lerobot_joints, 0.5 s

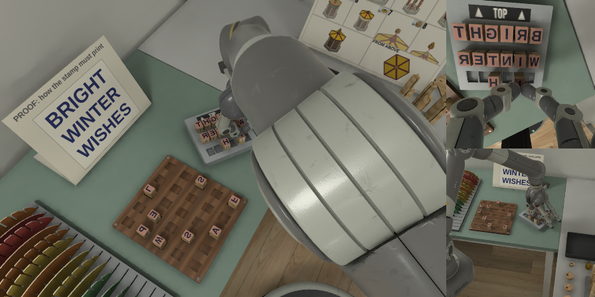R joints -30 51 -45 94 22 61 51, 651 -27 70, 0 -7 -100, -8 -99 7, 0, tips 0 -13 176, 30 125 157, 0 10 178, -30 124 157. Torso joints 756. Camera 310 263 749, 40 -28 -87, -51 -86 5
{"j1.pos": -30.2, "j2.pos": 50.7, "j3.pos": -44.6, "j4.pos": 93.6, "j5.pos": 21.5, "j6.pos": 61.0, "j7.pos": 51.0, "grip.pos": 0, "thumb_x.pos": 0.0, "thumb_y.pos": -12.7, "thumb_z.pos": 176.2, "index_x.pos": 30.3, "index_y.pos": 124.8, "index_z.pos": 157.0, "middle_x.pos": 0.0, "middle_y.pos": 10.2, "middle_z.pos": 178.5, "ring_x.pos": -30.3, "ring_y.pos": 124.3, "ring_z.pos": 156.8, "t1.pos": 755.7}

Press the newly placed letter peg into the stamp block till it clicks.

{"j1.pos": -29.9, "j2.pos": 51.3, "j3.pos": -44.2, "j4.pos": 93.6, "j5.pos": 22.2, "j6.pos": 60.3, "j7.pos": 51.0, "grip.pos": 0, "thumb_x.pos": 0.0, "thumb_y.pos": 17.3, "thumb_z.pos": 160.0, "index_x.pos": 30.3, "index_y.pos": 114.8, "index_z.pos": 165.1, "middle_x.pos": 0.0, "middle_y.pos": -31.6, "middle_z.pos": 150.9, "ring_x.pos": -30.3, "ring_y.pos": 115.8, "ring_z.pos": 163.8, "t1.pos": 755.7}
